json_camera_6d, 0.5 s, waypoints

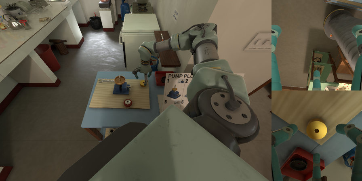R 61 -87 803, 0 61 79, -15 -79 60, 85, tips 0 -51 147, 44 25 147, -44 25 146. L -435 87 230, 0 61 80, 75 -53 40, 142, tips 0 82 147, 71 -41 147, -71 -41 147. Base. Head -41 53. Camera 665, 0 -60 -80
{"right": {"position": [0.061, -0.087, 0.803], "rotation": [-0.988, 0.121, -0.090, -0.151, -0.785, 0.600], "gripper": 0.085, "thumb": [0.000, -0.051, 0.147], "index": [0.044, 0.025, 0.147], "middle": [-0.044, 0.025, 0.146]}, "left": {"position": [-0.435, 0.087, 0.230], "rotation": [-0.661, -0.597, 0.454, 0.750, -0.525, 0.402], "gripper": 0.142, "thumb": [0.000, 0.082, 0.147], "index": [0.071, -0.041, 0.147], "middle": [-0.071, -0.041, 0.147]}, "base": [0.000, 0.000, 0.000], "head": [-0.720, 0.918]}

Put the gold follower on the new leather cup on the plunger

{"right": {"position": [0.061, -0.078, 0.815], "rotation": [-0.989, 0.120, -0.092, -0.151, -0.789, 0.596], "gripper": 0.086, "thumb": [0.000, -0.051, 0.146], "index": [0.044, 0.025, 0.146], "middle": [-0.044, 0.025, 0.146]}, "left": {"position": [-0.434, 0.087, 0.230], "rotation": [-0.661, -0.597, 0.455, 0.750, -0.527, 0.400], "gripper": 0.142, "thumb": [0.000, 0.082, 0.147], "index": [0.071, -0.041, 0.147], "middle": [-0.071, -0.041, 0.147]}, "base": [0.000, 0.000, 0.000], "head": [-0.720, 0.918]}
